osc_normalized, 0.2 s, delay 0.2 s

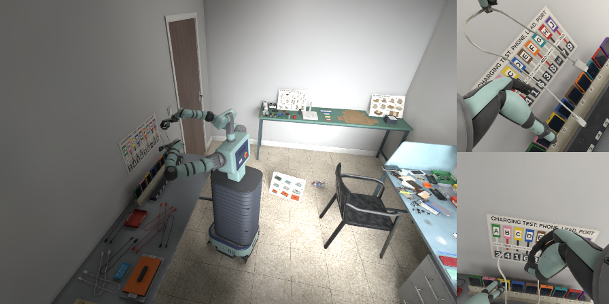R 544 170 1315, 11 62 -78, 99 -2 13, 0, tips 14 34 90, 16 45 91, 5 38 54. L 496 237 1147, 34 0 -94, -94 0 -34, 81, tips 13 10 103, 18 -89 104, 3 -89 105. Base. Camera -648 1324 2147, 39 -74 -55, -89 -46 -1

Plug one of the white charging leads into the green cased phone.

[0.001, 0.000, 0.002, 0.000, 0.000, 0.000, 1.00, 0.000, 0.000, 0.000, 0.000, 0.000, 0.000, 0.000, 0.000, 0.000, 0.000, 0.000, 0.000, 0.000, 0.000, 0.000, -1.00, 0.000, 0.000, 0.000, 0.000, 0.000, 0.000, 0.000, 0.000, 0.000, 0.000, 0.000, 0.000]
